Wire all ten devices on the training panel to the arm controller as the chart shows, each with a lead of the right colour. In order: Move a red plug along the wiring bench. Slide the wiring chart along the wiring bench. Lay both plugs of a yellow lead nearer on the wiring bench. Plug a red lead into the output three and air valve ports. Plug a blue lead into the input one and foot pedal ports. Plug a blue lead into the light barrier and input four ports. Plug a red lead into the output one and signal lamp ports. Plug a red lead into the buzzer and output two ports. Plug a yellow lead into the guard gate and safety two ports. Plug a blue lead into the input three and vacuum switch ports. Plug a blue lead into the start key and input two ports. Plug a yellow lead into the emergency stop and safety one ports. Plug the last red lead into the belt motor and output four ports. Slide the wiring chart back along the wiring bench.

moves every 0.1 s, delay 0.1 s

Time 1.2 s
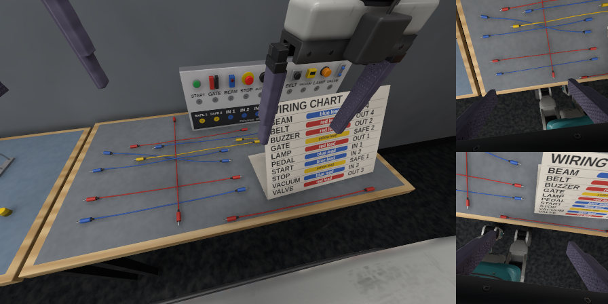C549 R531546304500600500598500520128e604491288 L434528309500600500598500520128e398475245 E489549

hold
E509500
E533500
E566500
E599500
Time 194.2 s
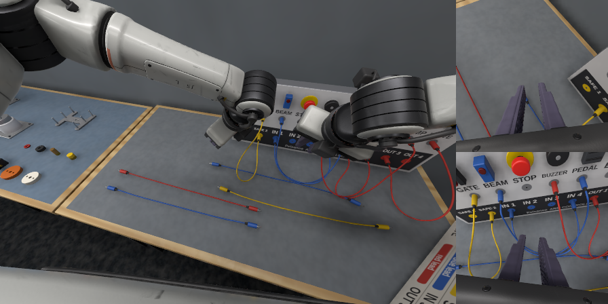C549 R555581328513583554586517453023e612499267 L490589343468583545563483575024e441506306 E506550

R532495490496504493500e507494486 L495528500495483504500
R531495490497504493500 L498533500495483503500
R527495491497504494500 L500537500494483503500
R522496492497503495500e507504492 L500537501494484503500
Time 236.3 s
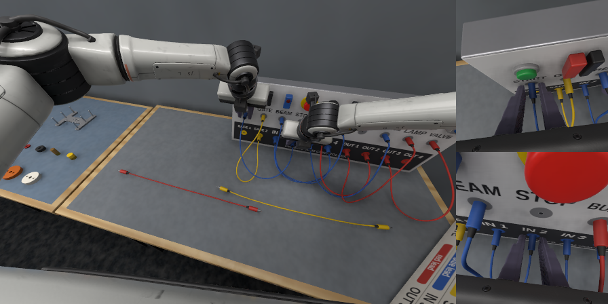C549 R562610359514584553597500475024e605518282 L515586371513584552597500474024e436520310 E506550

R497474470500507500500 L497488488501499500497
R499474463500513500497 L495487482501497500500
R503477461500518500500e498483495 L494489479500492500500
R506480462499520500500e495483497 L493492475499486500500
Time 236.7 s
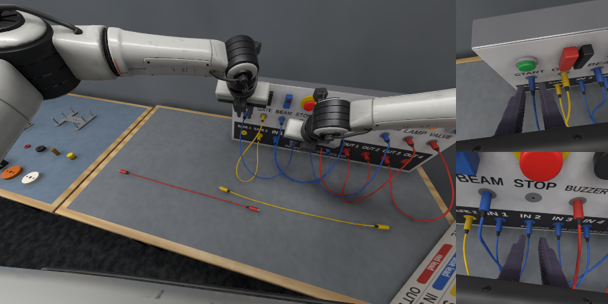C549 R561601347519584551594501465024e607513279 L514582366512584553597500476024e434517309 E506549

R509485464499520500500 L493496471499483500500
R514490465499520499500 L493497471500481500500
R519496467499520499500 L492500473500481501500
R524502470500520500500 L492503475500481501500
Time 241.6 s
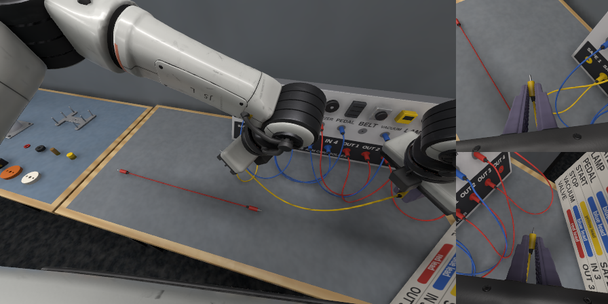C549 R601584295553584514525500403011e630518249 L499583324472583548570483569011e447504305 E506550

R474490529500483501500 L483494529504517494500e446504499
R473492529500483501500 L483494530504517494500e444509496
R473493529501483500500 L484495529504516494500e445509491
R473493529501483500500e487490515 L487498527503516494500e450510488
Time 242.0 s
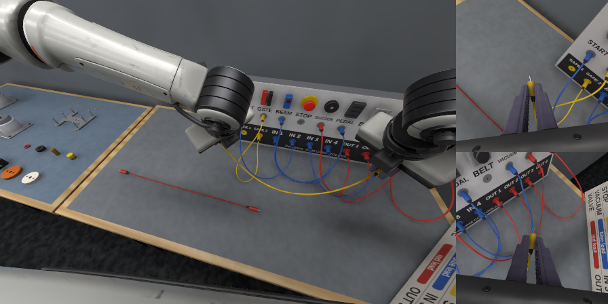C549 R590579308547584526549500413011e625513257 L491580337493581558583473548011e424505304 E506549

R473492529500483500500 L492502525502516494500
R473493528500482500500 L499508521502516493500
R473495528500482501500 L506514517502517493500
R474497528500483501500 L514519513501517493500
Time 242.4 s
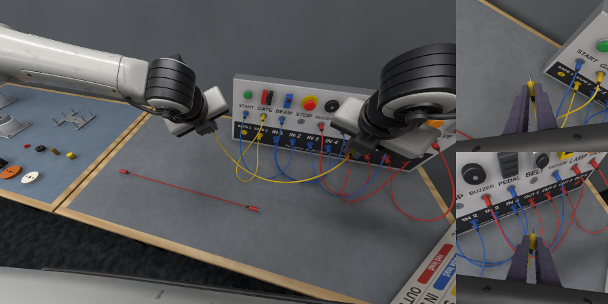C549 R578575320539584538570499428011e619509264 L488580348515579560590464526011e405511299 E506549

R475501528501483501500 L519523510501516492500
R477506528501483500500 L522526509501516492500
R479511527500483500500 L523527508500517492500
R481517527500483500500 L525528508500517493500
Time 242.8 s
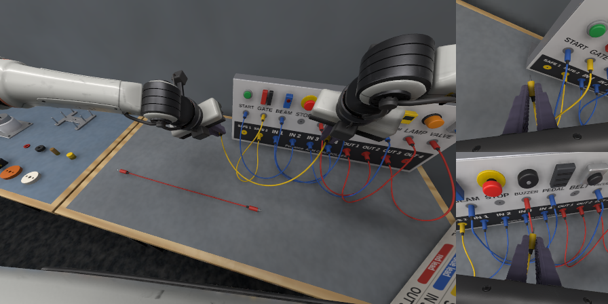C549 R566576334527584547587499452011e615510271 L497592353540575553588453500011e399523299 E506549

R484521527500483501500 L526529509500516493500e511517508
R488518526501486501500 L529530513500512494500e520513512
R494514525501491501500e496506506 L530530517500508496500e528514515
R500509524500495500500 L523523519500505498500
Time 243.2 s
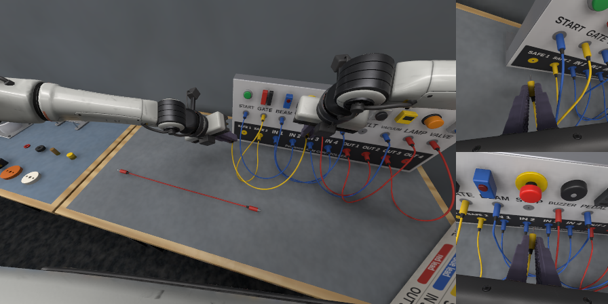C549 R560583344516584551596500470011e614514273 L506603357556571544582446483011e404528302 E506549

R503505521500498500500 L514513519
R503503512 L506506512
R501500504
hold
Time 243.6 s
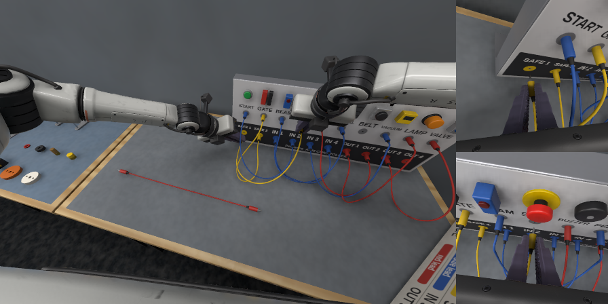C549 R560587353514584552597500475011e612515275 L513610364559570541580444479011e413531306 E506550

hold
hold
R501500500 L501500500
R501499502 L502499502
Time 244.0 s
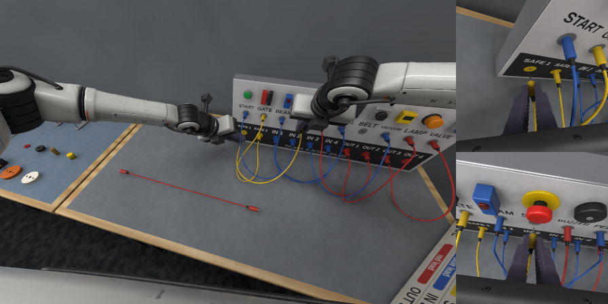C549 R560586353514584552597500475011e612515276 L513610364559570541580444479011e413531306 E506550

R501499504 L502499504
R501499505 L502499505
R501500505 L502500506
R501500505 L502500506
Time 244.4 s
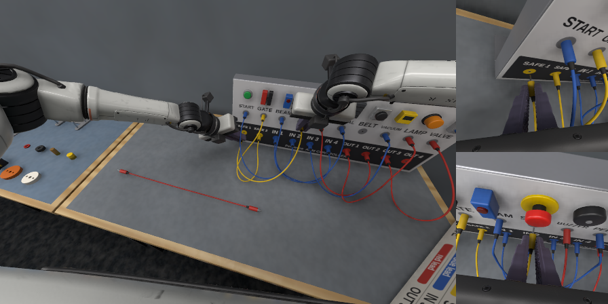C549 R561586354514584552597500475011e611515276 L514610366559570541580444479011e414530306 E506549

R501500505 L501500506
R502500505 L501500505
R502500506 L502500506
R502500507 L502500507
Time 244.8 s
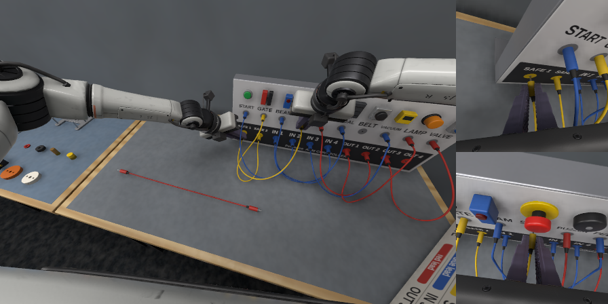C549 R561586356514584552597500475011e611516277 L515610368559570541580444479011e416530307 E506550

R503501509 L502500508
R503500508 L502500509
R504501509 L502500509
R505501511 L502500511
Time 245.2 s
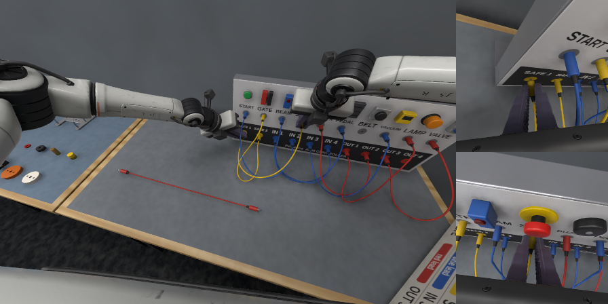C549 R562586358513585551597500475011e611516278 L515610370559570540580444479011e418530308 E506549

R505501511 L502500511
hold
R503501506 L501500507501499499500
R502500503 L501500502
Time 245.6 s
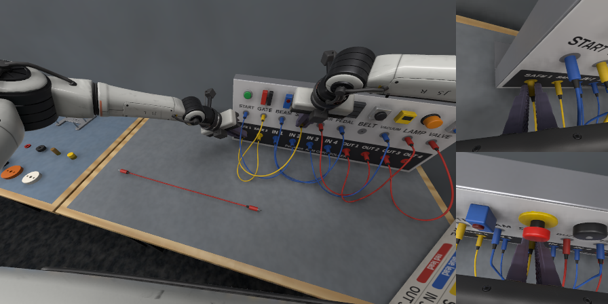C549 R562586359513585551597500475011e610516278 L515610371559570540580444479011e418531308 E506550

R501500502 L501500501e501495500
Le501496500
hold
hold
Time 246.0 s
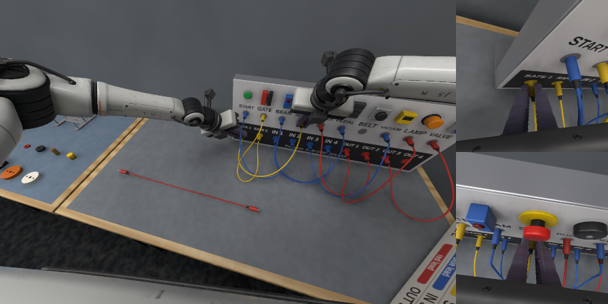C549 R562586358514585552597500475011e610516277 L515610371559570541580444479011e418530308 E506550

hold
R500500500500500500500
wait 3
R500500500500500500512 L501500501500500500513
hold
hold
